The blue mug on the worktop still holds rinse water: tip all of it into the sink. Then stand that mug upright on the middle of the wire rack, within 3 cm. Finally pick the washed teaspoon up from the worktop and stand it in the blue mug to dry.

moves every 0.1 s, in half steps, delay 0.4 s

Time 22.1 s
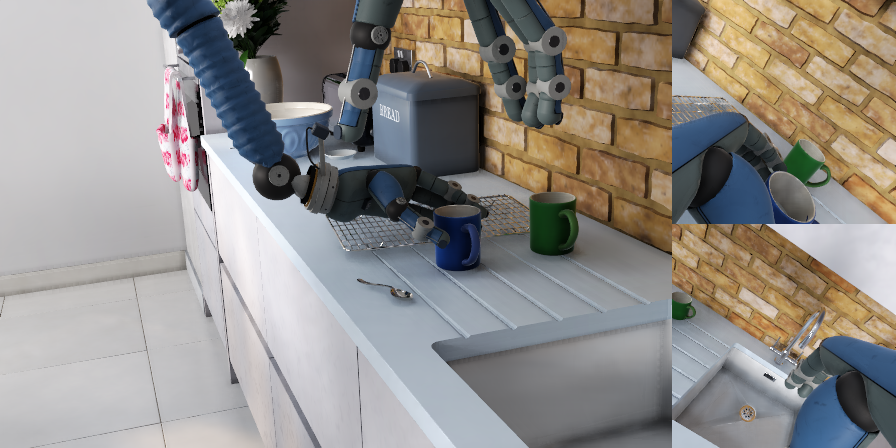C516 R523536453500600500596500528154t526483696i537667698m507668700r478668694e417393416 L545607587575543449444500417110t527492698i537357700m507357700r478356694e419492604

L497496501
hold
hold
Lt500495500i500505500m500505500r500505500
hold
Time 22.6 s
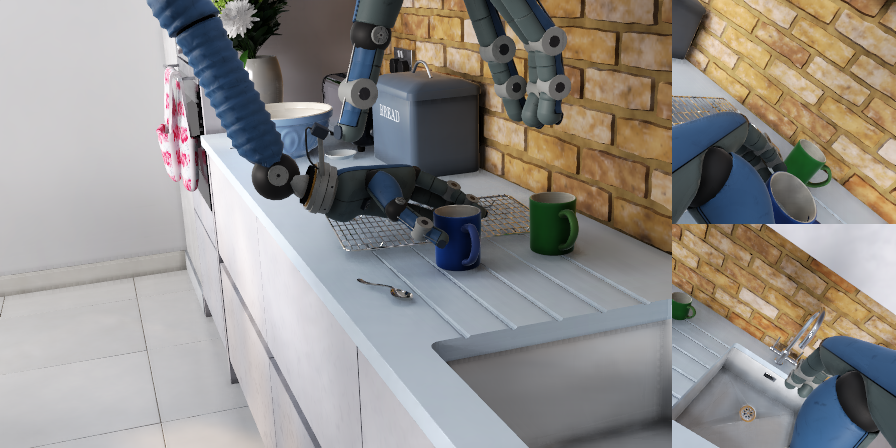C516 R523536453500600500596500528154t526483696i537667698m507668700r478668694e417393416 L545607587575543449444500417110t527492698i537357700m507357700r478356694e419492604

Lm500505500r500505500
Lt500496500i500505500m500505500r500505500
Lt500496500m500505500r500505500
Lt500496500i500505500m500505500r500505500
Lt499496500i500505500m500505500r500505500
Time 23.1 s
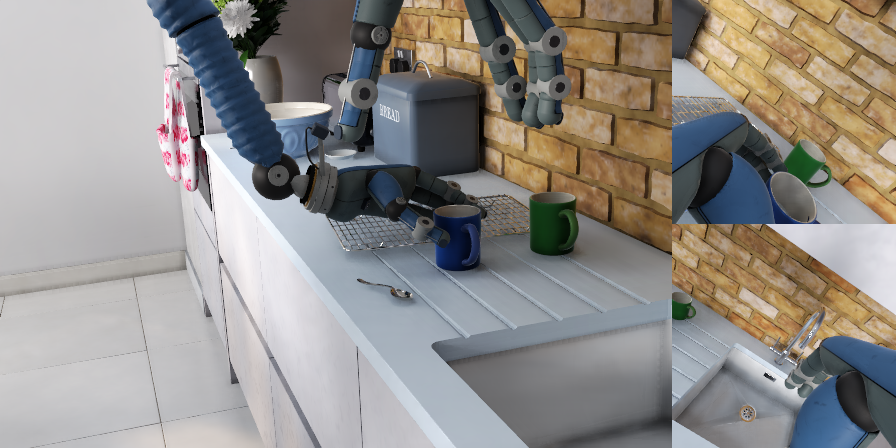C516 R523536453500600500596500528154t526483696i537667698m507668700r478668694e417393416 L545607587575543449444500417101t527489698i537362700m507361700r478360694e419492604

Lt499496500i500505500m500505500r500505500
Lt500496500i500505500m500505500r500505500
Lt500496500i500505500m500505500r500505500
Lt500496500i500505500m500505500r500505500
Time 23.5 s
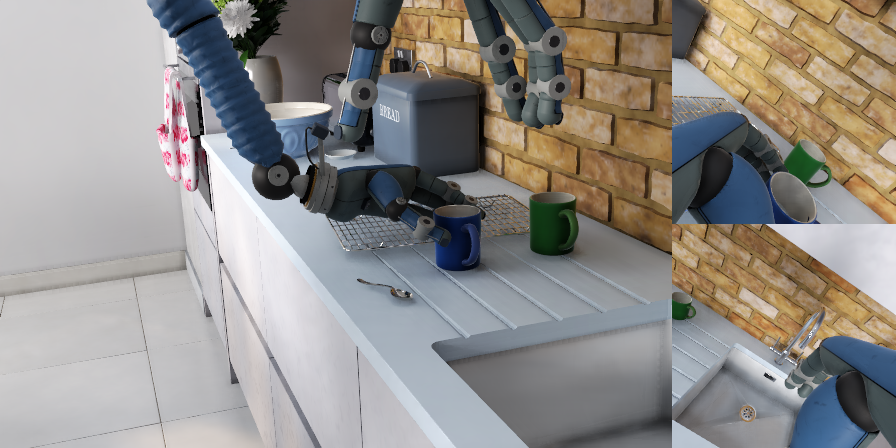C516 R523536453500600500596500528154t526483696i537667698m507668700r478668694e417393416 L545607587575543449444500417092t527484698i537367700m507367700r478366694e419492604

Lt500496500i500505500m500505500r500505500
Lt500496500i500505500m499500500r500505500
Lt500496500i501500500m500499500r500505500
Lt500496500i500499500r500505500
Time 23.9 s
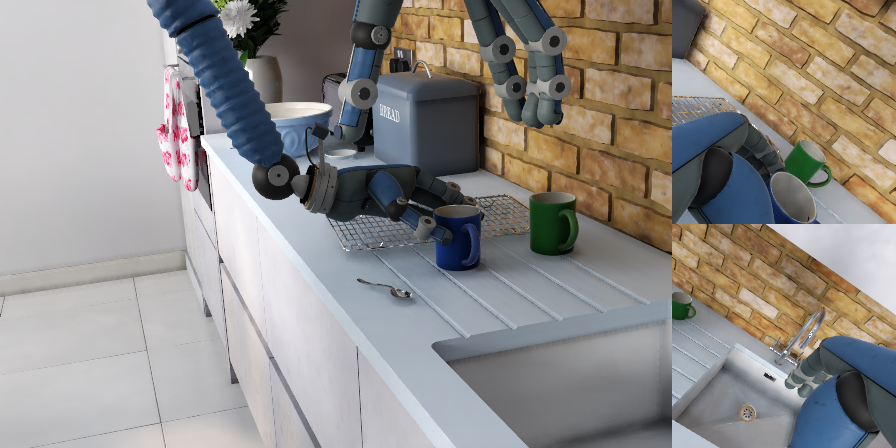C516 R523536453500600500596500528154t526483696i537667698m507668700r478668694e417393416 L545607587575543449444500417081t526480698i537373700m507373700r478372694e419492604

Li500503500m500502500
Lt500489499i500510499m500505499
Lt501480497i500515498m500508498r500503499
Lt502477497i500514498r500504499
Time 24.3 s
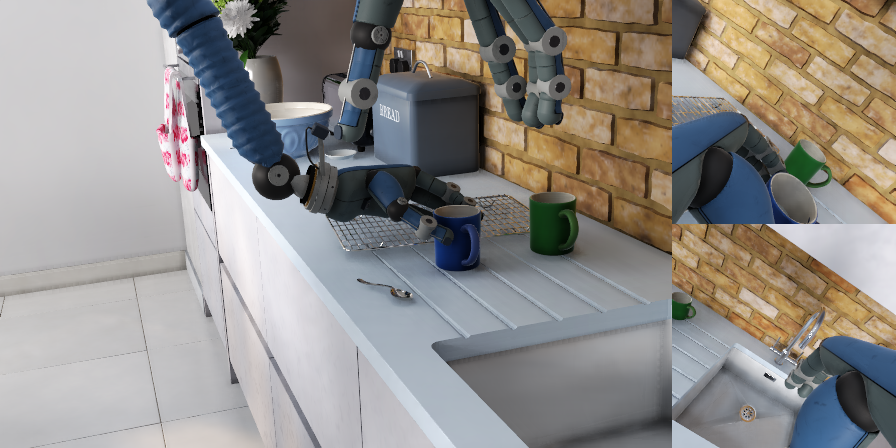C516 R523536453500600500596500528154t526483696i537667698m507668700r478668694e417393416 L545607587575543449444500417076t527476698i537375700m507373700r478378694e418492604

Lt502476497i499515498m500508499
Li499516498
hold
hold
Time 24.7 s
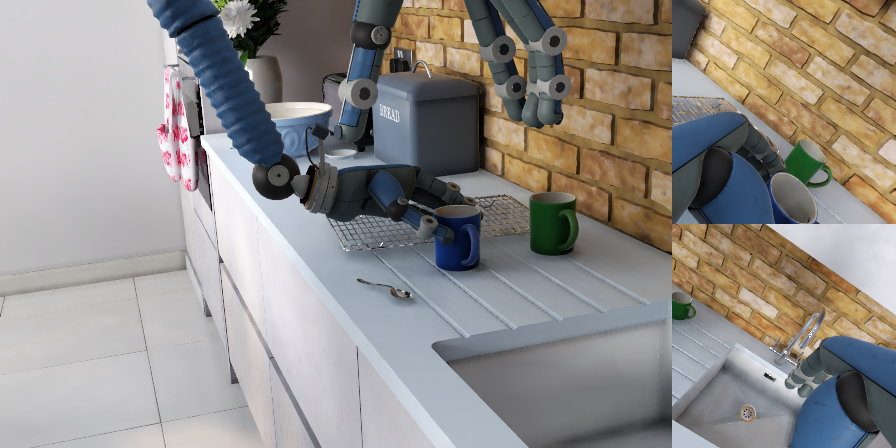C516 R523536453500600500596500528154t526483696i537667698m507668700r478668694e417393416 L545607587575543449444500417071t527474698i537378700m507376699r478380693e419492604

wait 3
L498496496
hold
hold
L496486495
Re519512508 L497472493e507490490
L500448486
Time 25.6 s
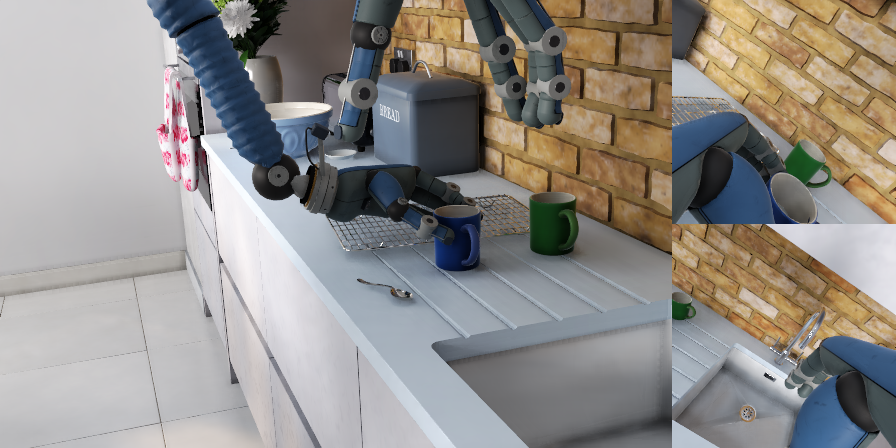C516 R523536453500600500596500528154t526483696i537667698m507668700r478668694e417393416 L545607587575543449444500417071t527474698i537378700m507376700r478381693e419492604

L505426474
L508418448501498498500
L511424421
L515448393500498500500
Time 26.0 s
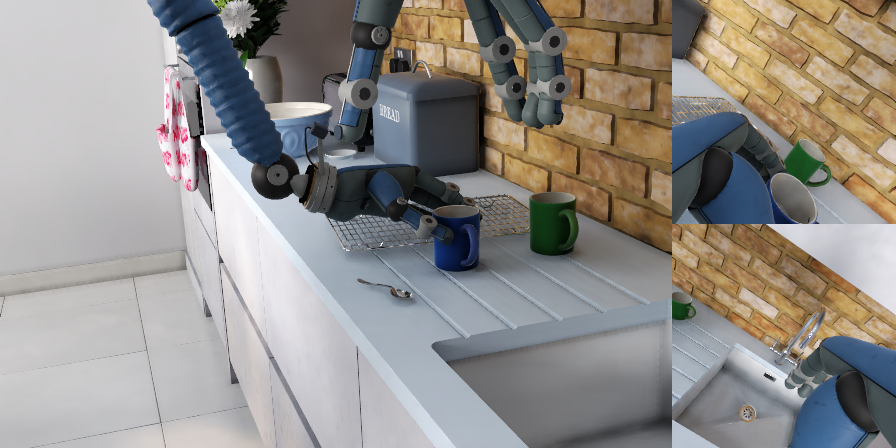C516 R524536453500600500596500528154t526483696i537667698m507668700r478668694e417393416 L544607587575543449444500417071t526474698i536378700m507376700r478381693e419491604

L520472379498498499500
L520488372498496499500
L520492372499496497500
L518492371501496498500
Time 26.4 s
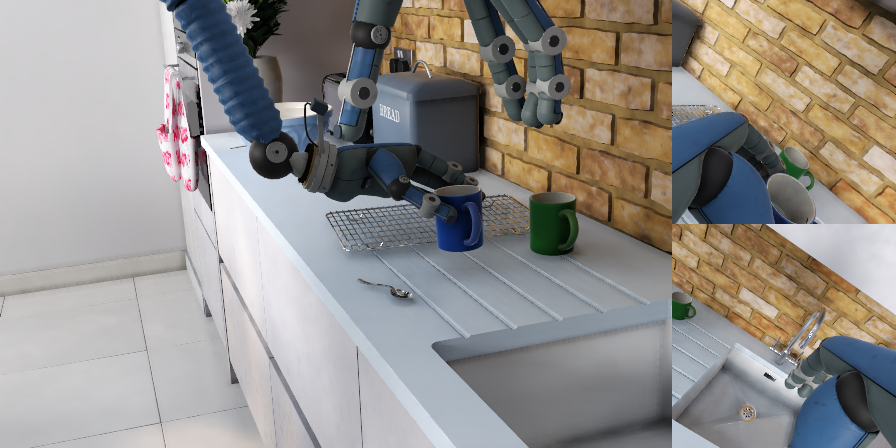C516 R523536453500600500596500528154t526483696i537667698m507668700r478668694e416393416 L545595580576543451445500416070t526474698i536379700m507376700r478381693e420480600

L517494372503496499500
L517494372506498502500e535514392
L516496374510498507500e532506382
L516496374516498508500e527506379
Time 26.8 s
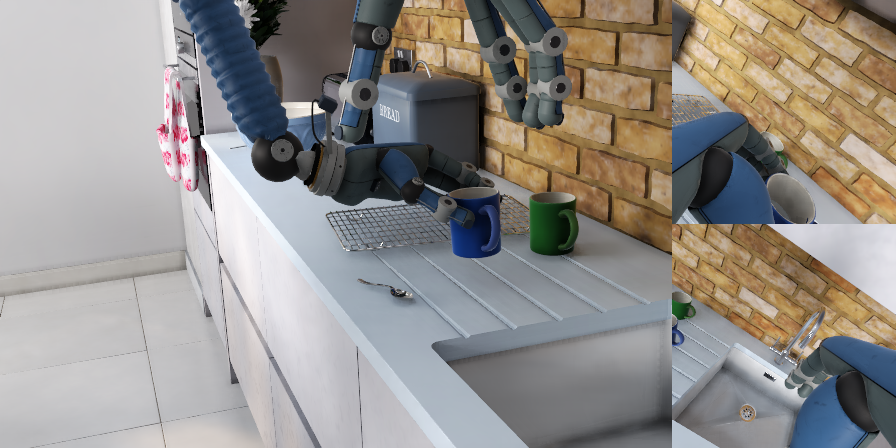C516 R524536453500600500596500528154t526483696i537667698m507668700r478668694e416393416 L549593559577543453448500415070t526474698i536379700m507377700r478381693e427478587

L518496375521496512500t501477496
L516498377527496513500e517518384
L516498381531496515500e512532410
L515498397531496515500e509546436
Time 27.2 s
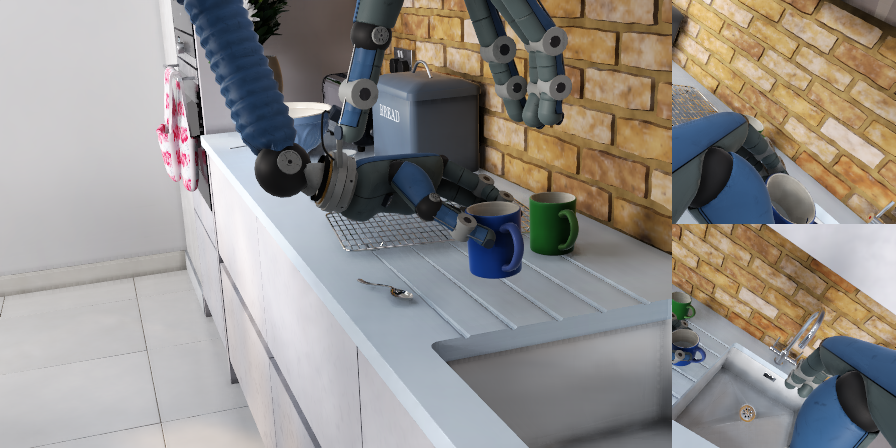C516 R524536452500600500596500528154t526483696i537667698m507668700r478668694e416393416 L552593537577545456449502414070t526474698i536379700m507377700r478381693e432478569

L510500416527498513500e505550456
L507498442521500509500e503544471
L501496465513502506500e503534485
L499494483506502502500e502526494
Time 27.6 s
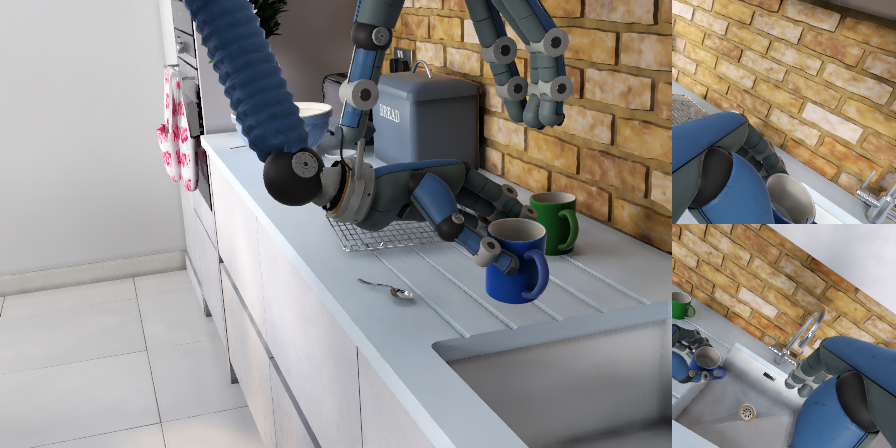C516 R524536452500600500596500528154t526483696i537667698m507668700r478668694e416393417 L556594515575557466451512413070t526474698i536379700m507377700r478381693e435478549

hold
hold
hold
hold
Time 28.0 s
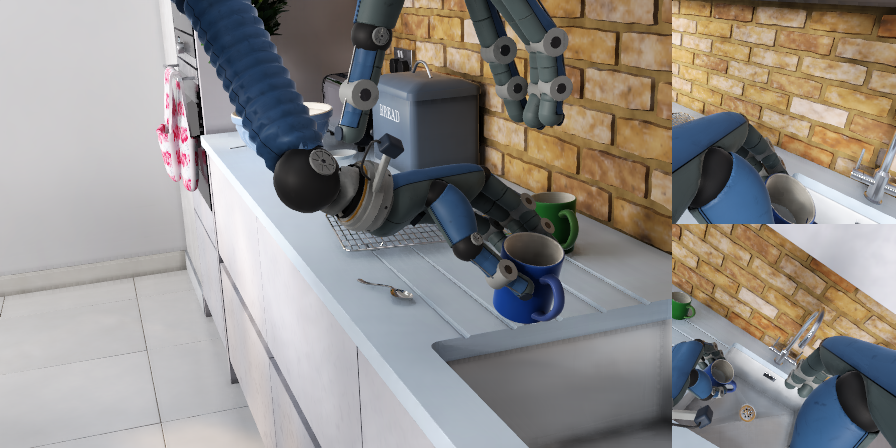C516 R524536452500600500596500528154t526483696i537667698m507668700r478668694e416393417 L557596503570567477452520415070t526474698i536379700m507377700r478381693e436484542

hold
hold
L497494505
L496494507
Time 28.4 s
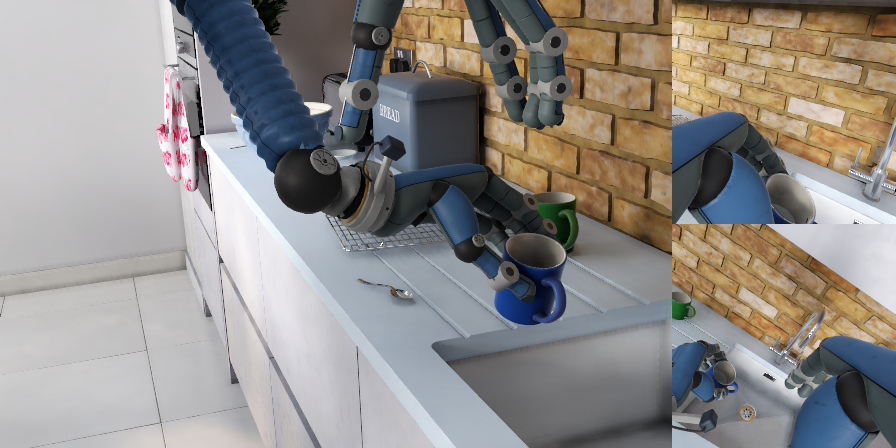C516 R524536452500600500596500528154t526483696i537667698m507668700r478668694e416393417 L558596502570568477451521415070t526474698i536379700m507377700r478381693e436484542

hold
hold
hold
L497492501503500502500e501516503
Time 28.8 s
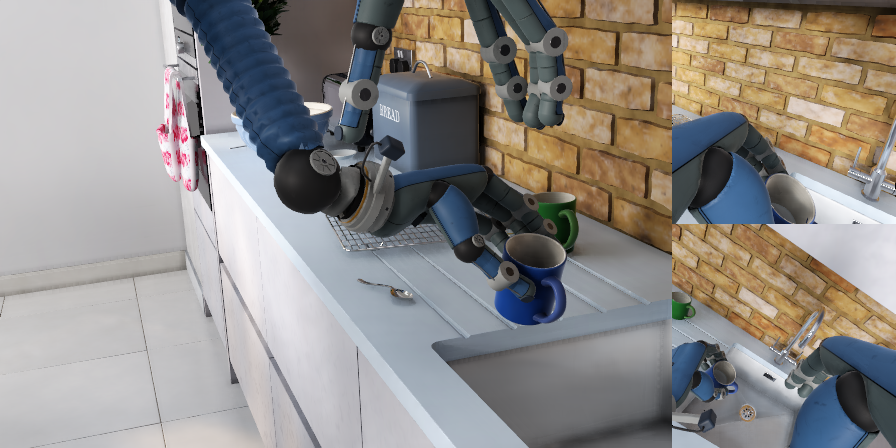C516 R524536452500600500596500528154t526483696i537667698m507668700r478668694e416393417 L558596502570567476451521415070t526474698i536379700m507377700r478381693e436484543

L499492502506502506500e502518508
L502488501512502510500e499512509
L503486502518506517500e501504498
L506482499526508519500e500502493
